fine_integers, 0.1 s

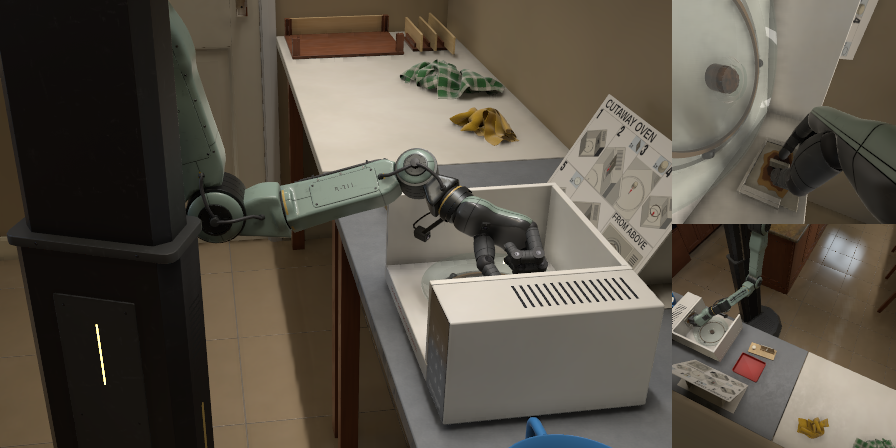R 61 -599 96, -82 -33 -47, 37 -93 0, 8, tips 20 37 149, 21 75 150, 8 53 90, -14 48 80. Base. Camera -1162 -590 821, 87 20 -45, 23 -97 0
6061,-59931,9556,24893,4825,-14944,836,1965,3651,14880,2104,7528,14992,803,5267,8985,-1355,4837,7996,0,0,0

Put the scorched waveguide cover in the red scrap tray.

6062,-59945,9542,24890,4830,-14940,526,1965,4051,14880,2104,7228,14992,800,5265,8993,-1290,4835,7968,-1,0,-6
